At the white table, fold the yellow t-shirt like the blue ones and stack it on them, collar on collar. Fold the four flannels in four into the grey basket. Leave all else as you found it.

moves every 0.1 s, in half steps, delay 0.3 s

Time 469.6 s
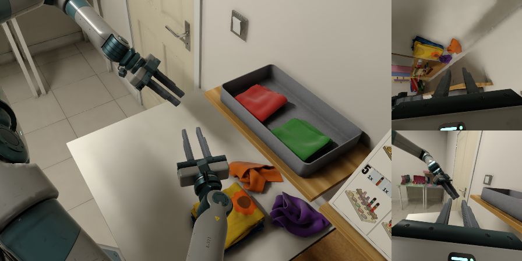C547 R497683420478504597597500522030e488660275 L487698471575562477529500596035e374628537

hold
hold
R496498501
L496500501
hold
R496498501
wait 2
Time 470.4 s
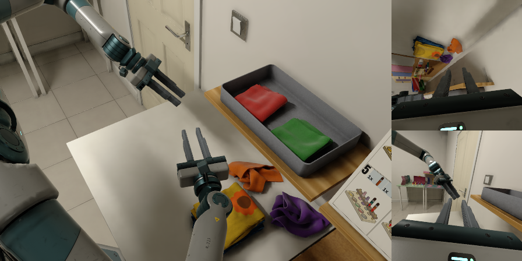C547 R496683420478504597597500522030e488660275 L487698471575562477529500596035e374628537

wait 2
R498504499e505502503 L498504499e502506499
R498516499e505514503 L498516499e502518499
R498532499e505530503 L498532499e502534499
R498546501e501548504 L498546501e502546499
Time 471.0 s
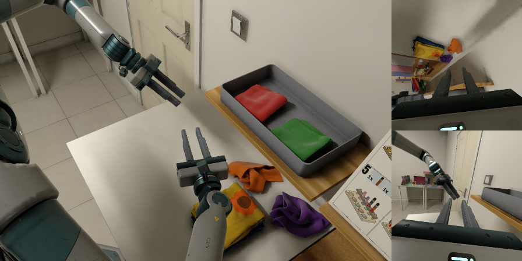C547 R496684420478504597597500522030e488660275 L487699471575562477529500596035e374629537

R498558501e499558504 L498558501e501558498
R498558501e499560504 L498558501e502558499
R496558499e499560504 L498558499e502558499
R498554499e501556502 L496554499e502554499
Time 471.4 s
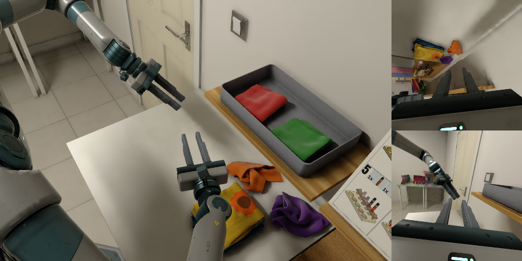C547 R496692421478504597597500522030e488666276 L487707471575562477529500596035e374635537

R498554499e501554504 L496554499e502554499
R498550501e503552503 L496550499e502552499
R498550501e503552503 L498550499e504552499
R498550501e502554501 L498550501e504552499
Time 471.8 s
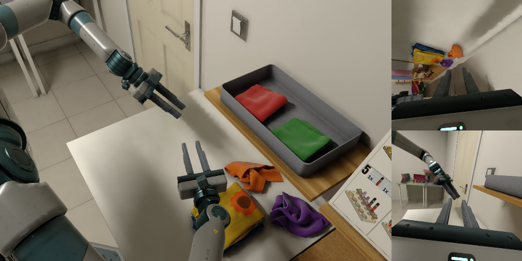C547 R496700420478504597597500522030e488676276 L487715471575562477529500596035e374645537

R498550499e502554501 L498550501e504552499
R498552499e501556502 L498552501e504554499
R498550499e502554501 L498550499e504552499
R498554499e501556504 L498552499e504554499
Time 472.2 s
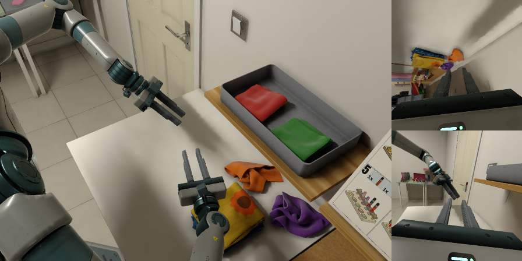C547 R496709421478504597597500522030e488684276 L487724471575562477529500596035e374654537

R498550501e503554503 L498550499e504552499
R498548501e502552501 L498548499e502550499
R496540501e504548501 L498540501e502544501
R496528499e504534501 L498528501
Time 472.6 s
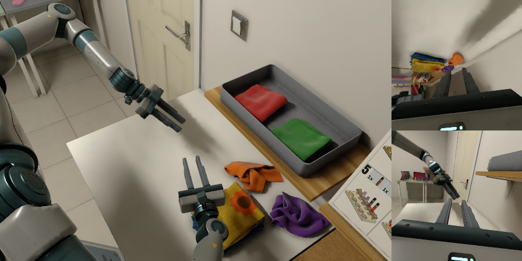C547 R496719420478504597597500522030e488693276 L487734471575562477529500596035e374663537

hold
hold
hold
L503504495506502498500
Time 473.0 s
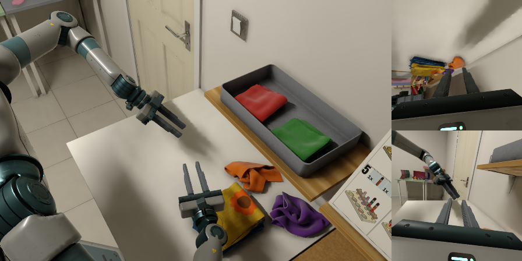C547 R496724420478504597597500522030e489699275 L487739471575562477529500596035e374669537

L510508489512506499500
L517510485518508497500
L522512482522510496500
L524514481524510496500
L525516479526510497500
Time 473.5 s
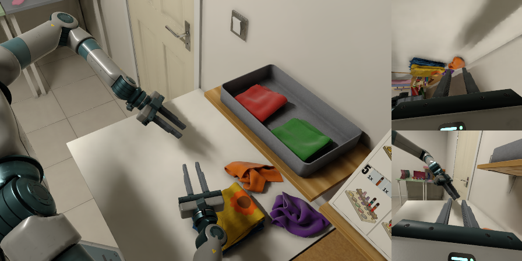C547 R496724420478504597597500522030e489700275 L488740470575562478531496595035e377669536

R498498501 L527516478530512496500
L529518476532512496500
L533518475534514495500
L534520472534514495503
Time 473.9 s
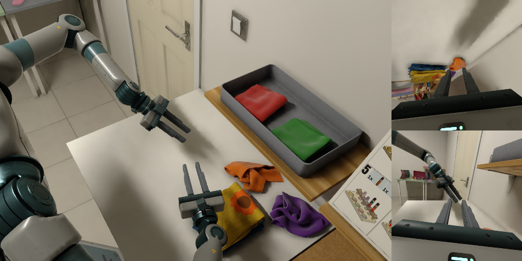C547 R496724420478504597597500522030e489700275 L493743467575564483537481591035e385670533

L536520472536516495500e573502464
L536522472538516494497e575500461
L538520471538516494500
L537522469540516493500
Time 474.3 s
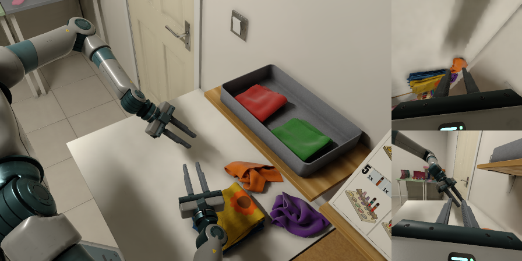C547 R496724421478504597597500522030e489700275 L498746463576564488543465583038e395671528

L537520469540516493500
L537522469540516493500
L538520471538516496500
L538520471538516496503e570498444
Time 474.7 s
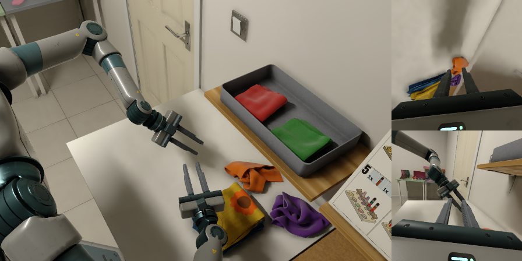C547 R496724420478504597597500522030e489700275 L505750458577563495548446569034e407672522

L536518472538514494500e564498445
L534518472536514495494
L534518472536514495500
L532516473534514495500
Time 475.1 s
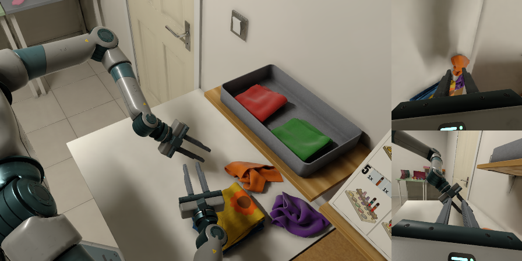C547 R496724420478504597597500522030e489700275 L513754452579561502553430548037e418672513

L531516475532512496500
L529514478528512497500
L525512479526512497500
L524510481524510496500
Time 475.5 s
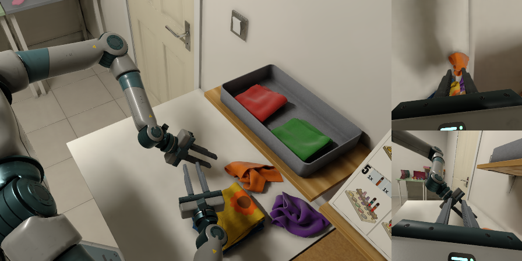C547 R496724420478504597597500522030e489700275 L519757448582557508553420529031e427673504

L520510482522510496500e532500458
L517508485520508497500e527500464
L512504491
hold
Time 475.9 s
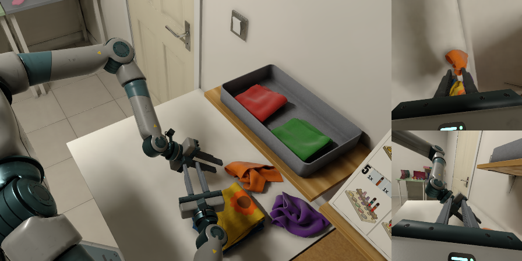C547 R496724420478504597597500522030e489700276 L523759444583554510553416513031e432673497

L499498498502500499500
hold
hold
hold
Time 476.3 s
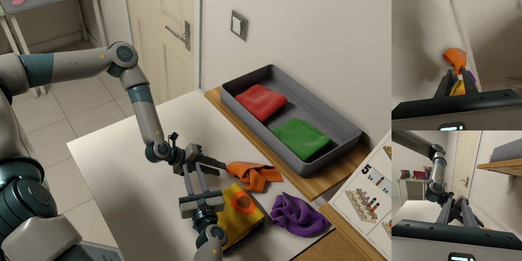C547 R496724420478504597597500522030e489700275 L525760443584553512553415507031e434673494

L501502502499500498504
L505506503
L511508503
L515510502501500498503e497524495
